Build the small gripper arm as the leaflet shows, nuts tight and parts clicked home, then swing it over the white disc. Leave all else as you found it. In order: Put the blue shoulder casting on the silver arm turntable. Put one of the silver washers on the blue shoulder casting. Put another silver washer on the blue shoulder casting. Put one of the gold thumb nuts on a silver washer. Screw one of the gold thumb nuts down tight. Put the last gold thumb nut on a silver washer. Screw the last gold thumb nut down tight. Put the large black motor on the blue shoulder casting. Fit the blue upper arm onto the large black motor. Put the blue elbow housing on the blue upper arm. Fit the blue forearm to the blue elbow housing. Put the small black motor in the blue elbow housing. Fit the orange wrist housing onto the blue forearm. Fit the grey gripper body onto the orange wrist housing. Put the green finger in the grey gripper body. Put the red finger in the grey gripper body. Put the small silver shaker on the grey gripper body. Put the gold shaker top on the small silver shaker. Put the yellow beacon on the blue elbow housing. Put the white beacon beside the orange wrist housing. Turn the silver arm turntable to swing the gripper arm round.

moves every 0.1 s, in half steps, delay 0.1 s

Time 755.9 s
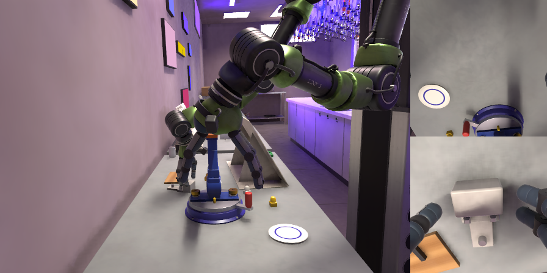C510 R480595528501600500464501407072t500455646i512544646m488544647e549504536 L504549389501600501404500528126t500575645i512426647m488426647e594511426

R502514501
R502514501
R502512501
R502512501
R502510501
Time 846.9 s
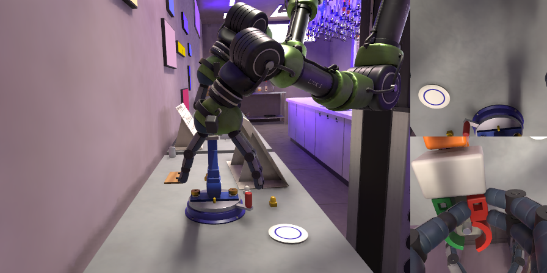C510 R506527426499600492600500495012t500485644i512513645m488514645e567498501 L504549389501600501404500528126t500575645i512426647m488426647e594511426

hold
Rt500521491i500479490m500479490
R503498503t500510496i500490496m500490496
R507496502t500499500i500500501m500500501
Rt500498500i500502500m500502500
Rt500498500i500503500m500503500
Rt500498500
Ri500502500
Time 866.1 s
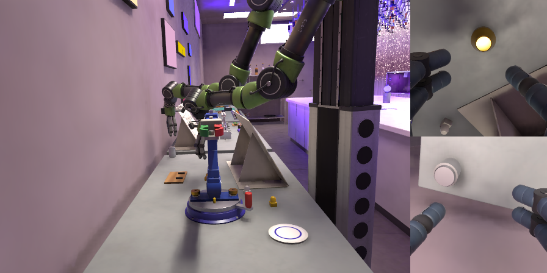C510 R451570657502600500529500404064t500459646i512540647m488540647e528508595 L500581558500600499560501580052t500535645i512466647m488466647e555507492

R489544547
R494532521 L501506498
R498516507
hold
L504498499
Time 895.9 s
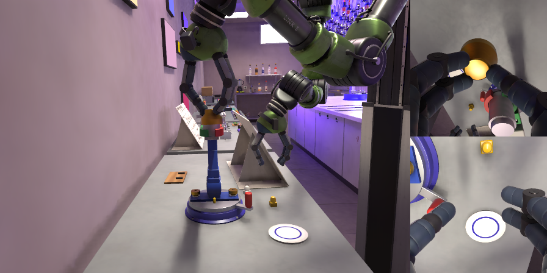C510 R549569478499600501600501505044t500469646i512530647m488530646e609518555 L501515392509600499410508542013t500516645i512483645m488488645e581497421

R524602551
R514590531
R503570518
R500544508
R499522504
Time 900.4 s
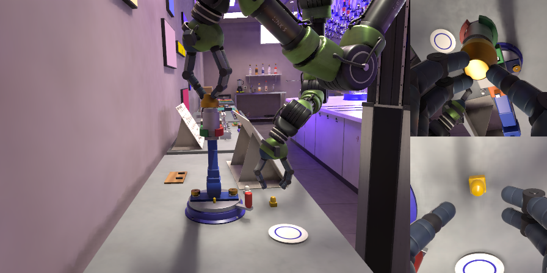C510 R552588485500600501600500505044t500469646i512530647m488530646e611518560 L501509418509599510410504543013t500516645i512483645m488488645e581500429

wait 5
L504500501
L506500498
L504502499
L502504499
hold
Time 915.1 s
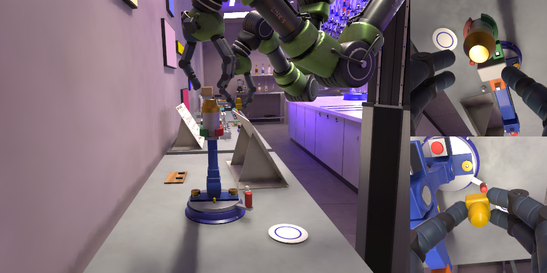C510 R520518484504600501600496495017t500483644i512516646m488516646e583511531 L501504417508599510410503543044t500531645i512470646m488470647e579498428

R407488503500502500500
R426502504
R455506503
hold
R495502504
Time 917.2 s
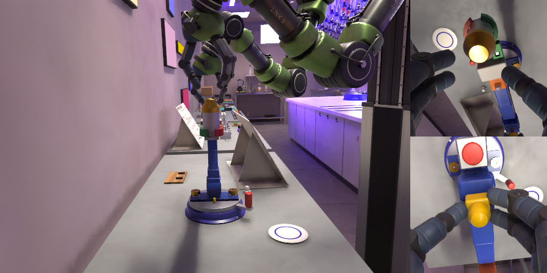C510 R503520484505600502600495494017t500483644i512516646m488516646e576508529 L501504417509599510410504543044t500531645i512470646m488470647e579498428

R502500501
R502502501
R504504501
R502504501
R502506501
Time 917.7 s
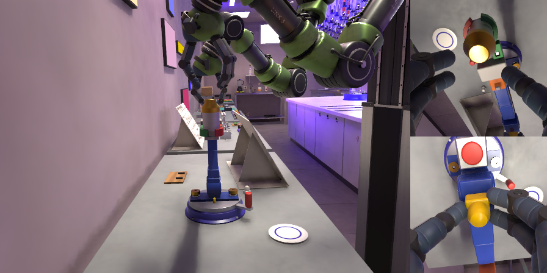C510 R503521484505600502600495494017t500483644i512516646m488516646e576509530 L501504417509599510410504543044t500531645i512470646m488470647e579498428

R503506503
R503506503
R503506503
R501506504
R501506504
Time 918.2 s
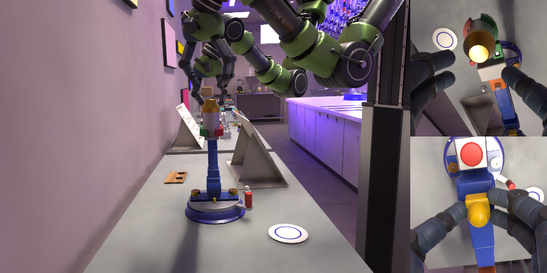C510 R503522484505600502600495494017t500483644i512516646m488516646e577509530 L501504417509599510410504543044t500531645i512470646m488470647e579498428

R501508504
R502508501
R504508501
R504506501
R504508501
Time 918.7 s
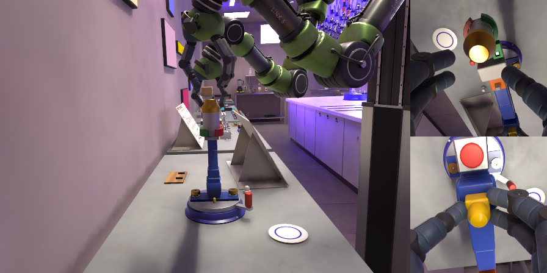C510 R503524484505600501600496494016t500483644i512516646m488516646e578509530 L501504417509599510410504543044t500531645i512470646m488470647e579498428

R504510501
R504512501
R502498501500500500500
hold
hold
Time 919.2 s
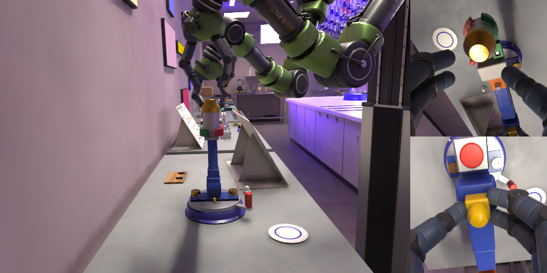C510 R503524484504600501600496494016t500483644i512516646m488516646e578509530 L501504417509599510410504543044t500531645i512470646m488470647e579498428

hold
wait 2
R504498501
R504496499
R504494499
hold
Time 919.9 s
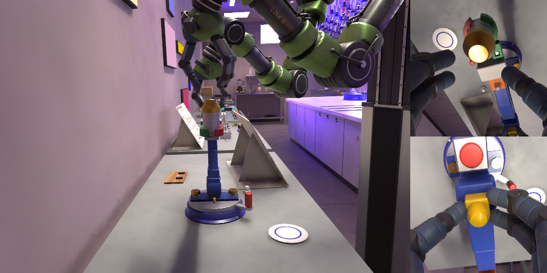C510 R503524484504600502600496494017t500482644i512516646m488516646e578509530 L501504417509599510410504543044t500531645i512470646m488470647e579498428

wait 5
R502498501
hold
hold
hold
R502498501
hold
hold
hold
Rt500510497i500491497m500491497
Rt500503499i500497499m500497499
Rt500499500i500501500m500501500
Rt500498500i500502500m500502500
Rt500497500i500503500m500503500
Rt500496500i500505500m500505500
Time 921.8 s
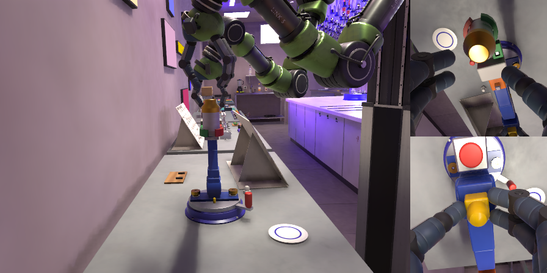C510 R503524484504600501600496494021t500480645i512517646m488518646e578509530 L501504417509599510410504543044t500531645i512470646m488470647e579498428

Rt500492500i500509500m500508500
Rt500494500m500507500
Rm500505500
hold
hold
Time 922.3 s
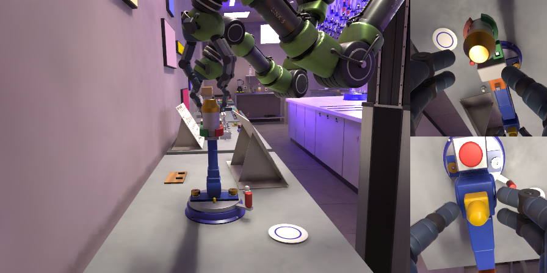C510 R503524484504600501600496494036t500473645i512526646m488526646e578509530 L501504417509599510410504543044t500531645i512470646m488470647e579498428

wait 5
R502486501 L515494487495496504500t500506501i500495501m500495500
R502472501 L527490471492490507500t500514501i500486501m500486500
R502454501 L546490451486484510500t500521500i500478500m500478500
R503446503 L557496439484482511500t500523500i500477500m500477500
R506442513500502500500 L567508430486486508500t500516499
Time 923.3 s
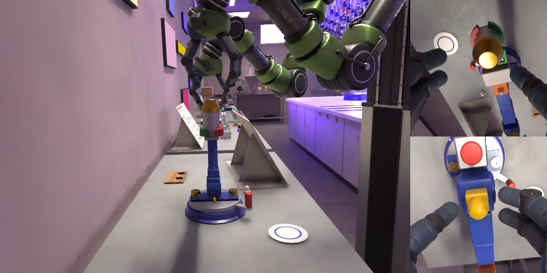C510 R503520484504600501600496494038t500472645i512527646m488526646e577509529 L504503413505600506408502538068t500543646i512458647m488458647e582500428

R508444527501506502500 L570520427491490505500
R518454553502512506500 L570530427495492504500
R529466575502520508500 L569536431
R542486590503528510500 L568538436498496501500
R551506591502534508500 L569538439
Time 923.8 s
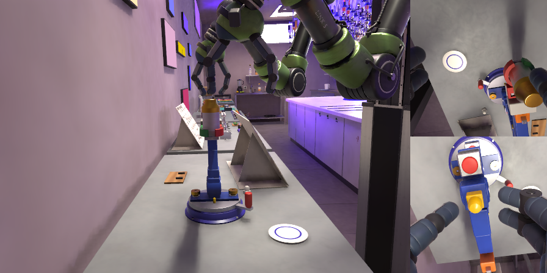C510 R506510492501600502599499487038t500472645i512527646m488526646e577509531 L518508396500600501405500531099t500559645i512443647m488443647e595507425

R559536578502540506500 L570540441499496498500
R562560559501542502500 L568542440
R561582536500542500500 L565542439500496500500
R557594516499542498500 L563542439500496500500
R552600501499540498500 L563542439
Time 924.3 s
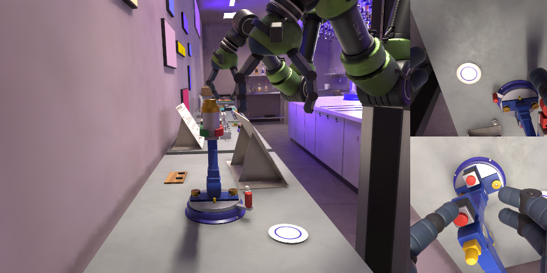C510 R517517505498600502593502462038t500472645i512527646m488526646e588515540 L531516385500600501404500529099t500559645i512443647m488443647e603510423

R550602491499538498500 L563540439
R543604491499536498500 L562536442500496500500
R538604493500534500500 L559530447
R533606492500532500500 L551526455
R531606491500532500500 L540520467
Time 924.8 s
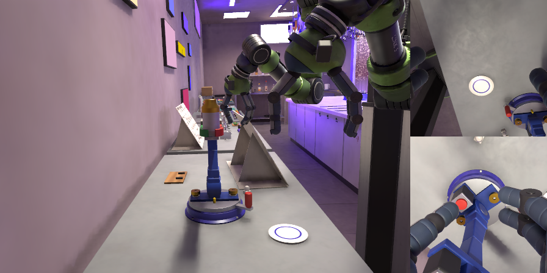C510 R526539503500600502579501439038t500472645i512527646m488526646e599517546 L543524372500600501404500526099t500559645i512443647m488443647e611512422

R531606491500532500500 L525512480
R529604493500534500500 L514506492
R528604496498536501500
R527606500498538501500
R524606503498540499500
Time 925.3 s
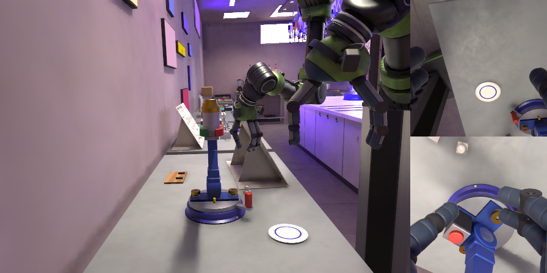C510 R532563501501600502560501420038t500472645i512527646m488526646e602518549 L548527367500600501403500526099t500559645i512443647m488443647e613512422

R517602507498540499500
R510596520498534499500
R504588534498524499500
R501572544500516500500
R500554542
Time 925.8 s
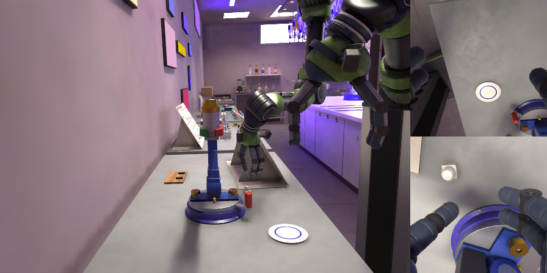C510 R535583504502600501540500408038t500472645i512527646m488526646e602518549 L548527367500600501403500526099t500559645i512443647m488443647e613512422

R500532529
R501514516
hold
hold
hold
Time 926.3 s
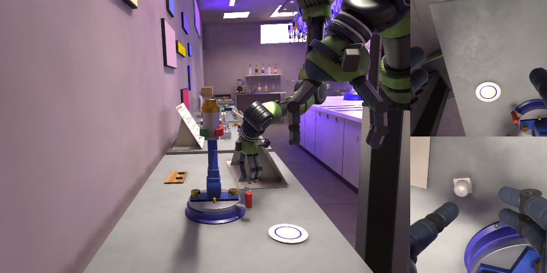C510 R535589508502600501537500407038t500472645i512527646m488526646e603518550 L548527367500600501403500526099t500559645i512443647m488443647e613512422

R501500504
R500504506
R499508511
R500510513
R500510513
R500510513
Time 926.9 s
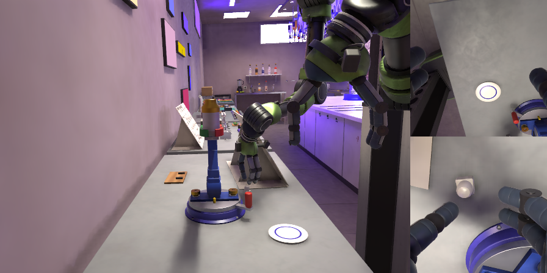C510 R534590509502600501537500407038t500472645i512527646m488526646e603518551 L548527367500600501403500526099t500559645i512443647m488443647e613512422

R500510513
R500512513
R500512513
R502512512498500501500
R502512512
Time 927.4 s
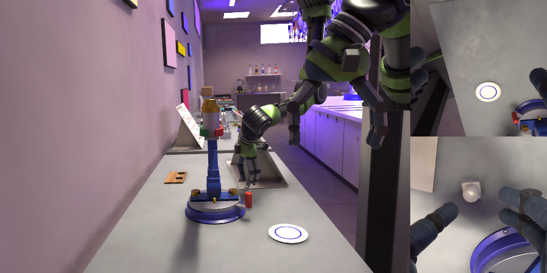C510 R534592511502600501537500407038t500472645i512527646m488526646e604518551 L548527367500600501403500526099t500559645i512443647m488443647e613512422

R501512510
R500512508
R500512506
R502514506
R502514506
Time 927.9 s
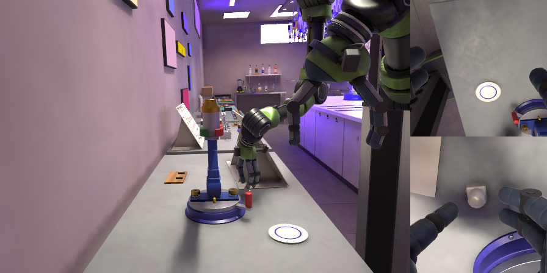C510 R534595513501600500537500407038t500472645i512527646m488526646e604518551 L548527367500600501403500526099t500559645i512443647m488443647e613512422

R499514504
R499512502
R499514502
R499514502
R499514502
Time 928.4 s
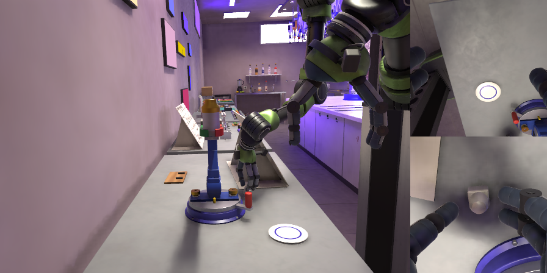C510 R534598513501600500537500407038t500472645i512527646m488526646e603518551 L548527367500600501403500526099t500559645i512443647m488443647e613512422

R499514502
R499514504
R499514504
R501512504
hold
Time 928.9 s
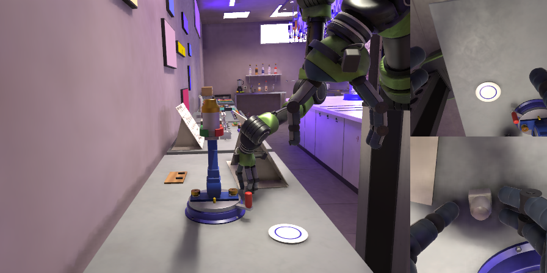C510 R533601514501600500537500407038t500472645i512527646m488526646e602518550 L548527367500600501403500526099t500559645i512443647m488443647e613512422

hold
R501500502
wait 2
R504500499
R506498498t500504499i500497499m500497499
R506498498t500502500i500497500m500497500
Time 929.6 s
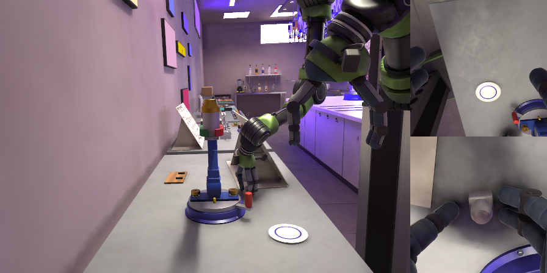C510 R533602514501600500537500407037t500472645i512527646m488526646e602518550 L548527367500600501403500526099t500559645i512443647m488443647e613512422

Rt500504500i500497500m500497500
Rt500509498i500493499m500493499
Rt500502500i500499500m500499500
Rt500498501i500501501m500501501
Ri500503501m500503501
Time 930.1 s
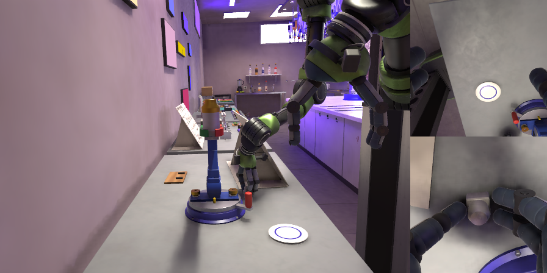C510 R534602513501600500537500407027t500478644i512522646m488522646e602518550 L548527367500600501403500526099t500559645i512443647m488443647e613512422

hold
hold
Rt500505500i500495500m500495500
Rt500505500i500495500
Rt500505500i500495500m500495500
Rt500505500i500495500m500495500
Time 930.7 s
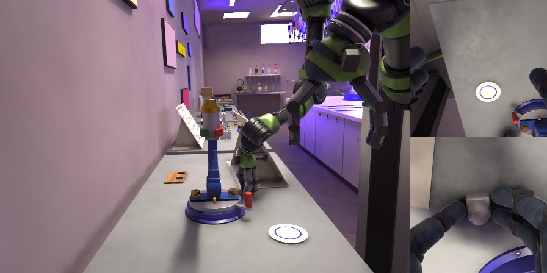C510 R534602513501600500537500407024t500480645i512520647m488520647e602518550 L548527367500600501403500526099t500559645i512443647m488443647e613512422

Rt500505500i500495500m500495500
Rt500499500i500498500m500495500
Rt500506497i500496498m500496498
Rt500513494i500491496m500491496
Rt500519492i500488495m500488495
Rt500517493
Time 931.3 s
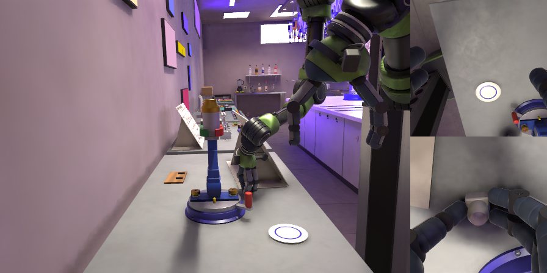C510 R534602513501600500537500407017t500483644i512517646m488517646e602518550 L548527367500600501403500526099t500559645i512443647m488443647e613512422

Rt500515494i500488496
Rm500487495
hold
R502492499t500512495i500490496m500489496
R503484497t500510497i500492497m500491497
R505468490
R506454479
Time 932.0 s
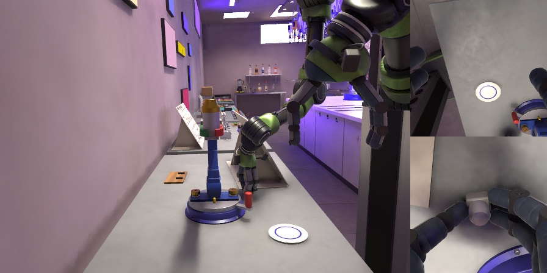C510 R534601513501600500537500407017t500483645i512517646m488517646e603518550 L548527367500600501403500526099t500559645i512443647m488443647e613512422

R506432458
R509414441500496500500
R510398428500490500500
R509392424500484500500t500512495i500490497m500490496
R501398427500474500500t500514494i500489496m500489495
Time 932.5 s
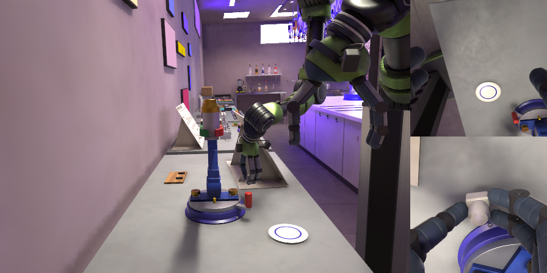C510 R535587504501600500539500408017t500483645i512517646m488517646e602518549 L548527367500600501403500526099t500559645i512443647m488443647e613512422

R493406429500464500500t500516494i500488496m500487495
R484408432498456501500t500515494
R480404433498454501500
R479398431499454502500t500509497i500491497m500491497
R484396432501454502500
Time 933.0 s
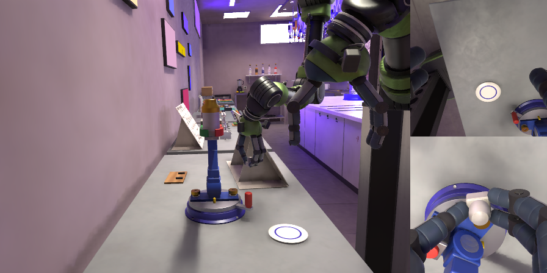C510 R532565488500600500563500422017t500483644i512517646m488517646e597516541 L548527367500600501403500526099t500559645i512443647m488443647e613512422

R487392431501454502500
R489390428501456502500
R487388431500456500500
R486386431500458500500
R482386428500456500500
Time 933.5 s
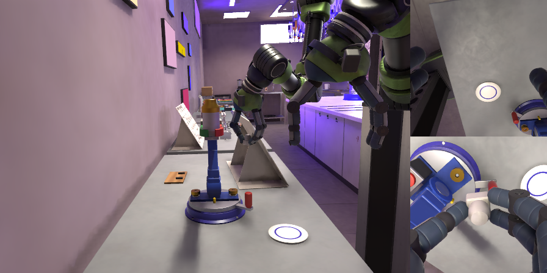C510 R529543473499600501584501446017t500483645i512517646m488517646e591513530 L548527367500600501403500526099t500559645i512443647m488443647e613512422

R477390425499456498500
R468396422501456498500
R457404419501456496500
R442416417498458494500
R430430419498460492500
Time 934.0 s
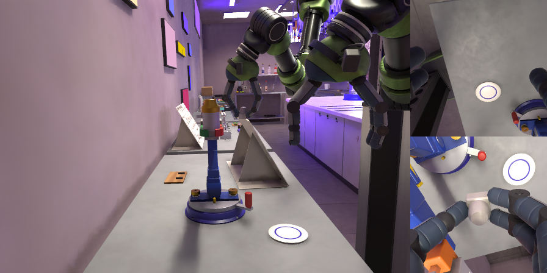C510 R523522456501600502597499475017t500483645i512517646m488517646e581504514 L548527367500600501403500526099t500559645i512443647m488443647e613512422

R417454433496468493500t500511496m500490497
R410476450496476495500t500513495i500489496m500489496
R416496471t500514495i500488496m500487496
R431506485t500515494m500487495
R457508496i500488495
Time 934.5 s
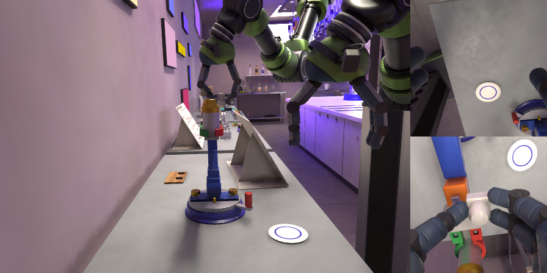C510 R506515444506600501600494494017t500483645i512517646m488517646e569493505 L548527367500600501403500526099t500559645i512443647m488443647e613512422

hold
Rt500510497i500492497m500491497
hold
hold
hold
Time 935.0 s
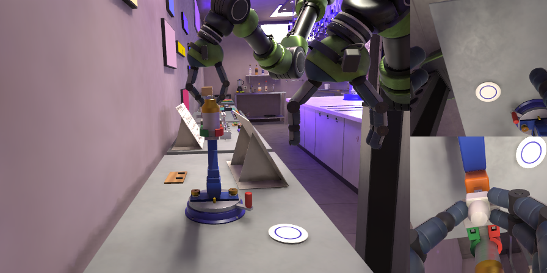C510 R502516444505600501600495494017t500483645i512517646m488517646e567492505 L548527367500600501403500526099t500559645i512443647m488443647e613512422

hold
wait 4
R505504503501500502500
R507508502499498504500
R506514500
R506516500500498506500
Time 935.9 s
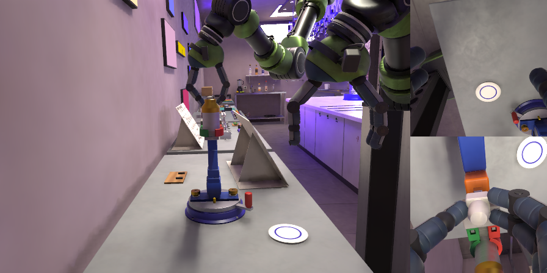C510 R502517443504600501600496494017t500483645i512517646m488517646e568493505 L548527367500600501403500526099t500559645i512443647m488443647e613512422

R504516499
R502512499
R500508500
hold
hold
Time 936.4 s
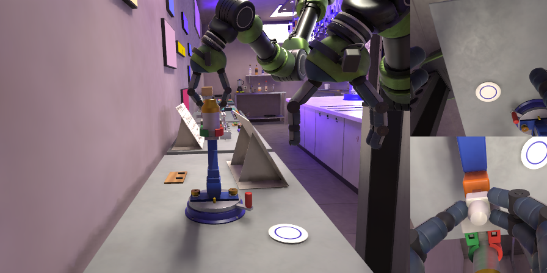C510 R502520443502600501600498495017t500483645i512517646m488517646e569494506 L548527367500600501403500526099t500559645i512443647m488443647e613512422

hold
hold
R504498507
R505500509
hold
R502500506
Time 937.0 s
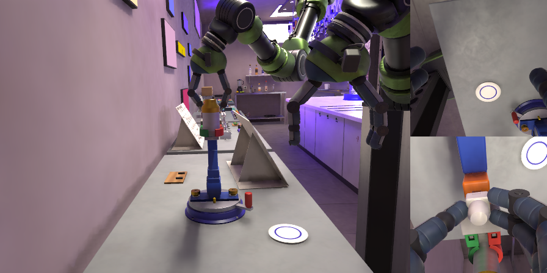C510 R502520443502600501600498495017t500483645i512517646m488517646e570494507 L548527367500600501403500526099t500559645i512443647m488443647e613512422

R501500504
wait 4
R501500504
R501502504
R501506502
R502506501
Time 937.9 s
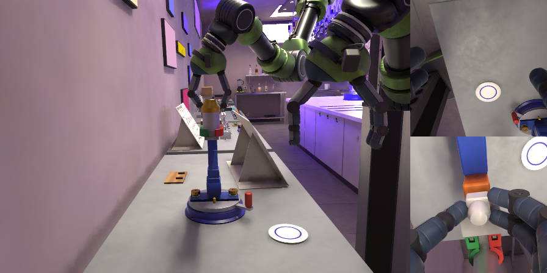C510 R502521443502600501600498495017t500483645i512517646m488517646e570495507 L548527367500600501403500526099t500559645i512443647m488443647e613512422

R502506501
R502506501
R503508503
R503508503
R503508503
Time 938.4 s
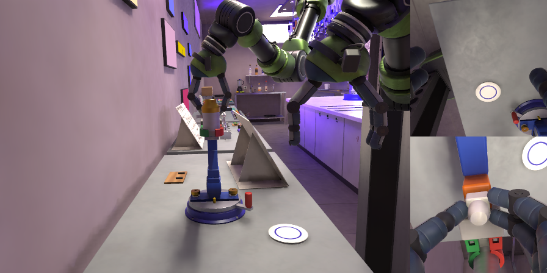C510 R502523443502600501600498495017t500483645i512517646m488517646e570495507 L548527367500600501403500526099t500559645i512443647m488443647e613512422

R503506503
R501506504
R501506504
R501508504
R502510506t500512495i500491497m500490496
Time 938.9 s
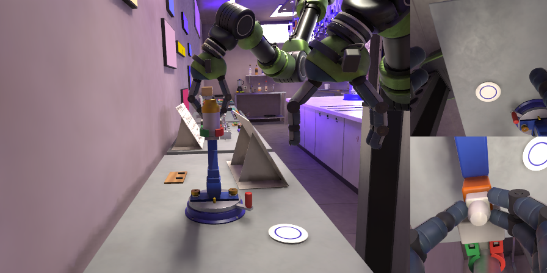C510 R502524443502600501600499495017t500483645i512516646m488517646e570495507 L548527367500600501403500526099t500559645i512443647m488443647e613512422

R502512506t500514495i500490497m500488496
R502512506t500516493i500489496m500487495
R501498504t500515494
hold
hold
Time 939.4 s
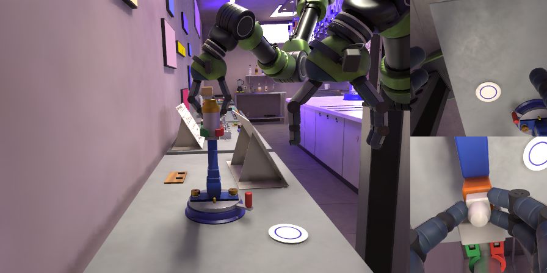C510 R502524443502600500600499495016t500483645i512516646m488516646e570495507 L548527367500600501403500526099t500559645i512443647m488443647e613512422

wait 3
R502496506
R502494506
hold
R502494506t500513495i500490497m500488496
Rt500515494i500488496m500487495
hold
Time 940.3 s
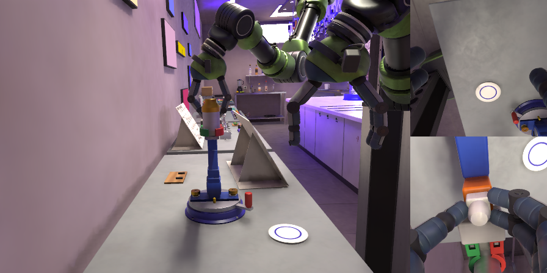C510 R502524443502600501600498495017t500483645i512517646m488517646e570495507 L548527367500600501403500526099t500559645i512443647m488443647e613512422

hold
hold
hold
R503498503
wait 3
Rt500509497i500493498m500492497
Rt500502500i500499500m500499500
Rt500499500i500501500m500501500
Rt500498500i500503500m500502500
Rt500497500i500504500m500503500
R501498504t500494500i500506500m500506500
Rt500490500i500509500m500510500
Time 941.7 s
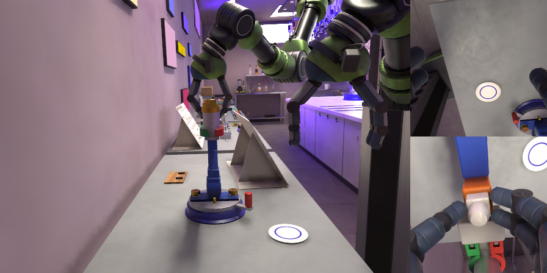C510 R502524444502600501600498495025t500479645i512521646m488521646e570495507 L548527367500600501403500526099t500559645i512443647m488443647e613512422

Rm500508500
hold
Ri500503500
Rm500501500
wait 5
R503484503
